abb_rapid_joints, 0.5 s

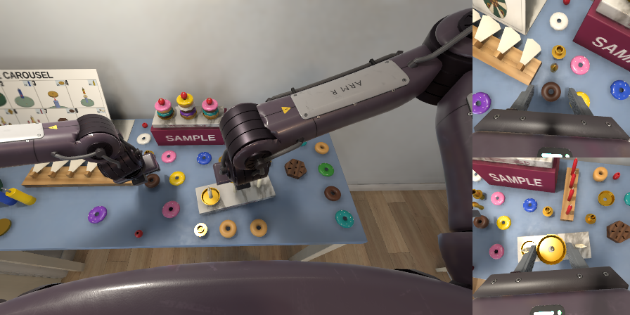R joints 102 17 -106 124 -75 -23 3, 400 -6 143, 41 9 -91, 22 -98 0, 58. L joints 102 58 -126 121 -60 -32 -10, 456 277 68, 39 15 -91, 38 -93 0, 68. Torso joints 754. Base. Head -2 56. Camera 127 -1 632, 55 -2 -83, -4 -100 0
T_ROB_R: MoveAbsJ [101.8,17.5,-106.0,124.0,-74.5,-22.5,2.8], vmax, fine, tool0;
T_ROB_R: g_MoveTo 58.3;
T_ROB_L: MoveAbsJ [102.1,58.3,-126.2,120.9,-59.8,-31.9,-10.3], vmax, fine, tool0;
T_ROB_L: g_MoveTo 68.3;
Set_torso [753.7];
Set_base [0.0,0.0,0.0];
Set_head [-2.1,56.1];

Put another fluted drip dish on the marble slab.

T_ROB_R: MoveAbsJ [100.9,16.8,-110.5,123.3,-70.5,-25.5,2.0], vmax, fine, tool0;
T_ROB_R: g_MoveTo 54.5;
Set_base [0.0,0.1,0.0];
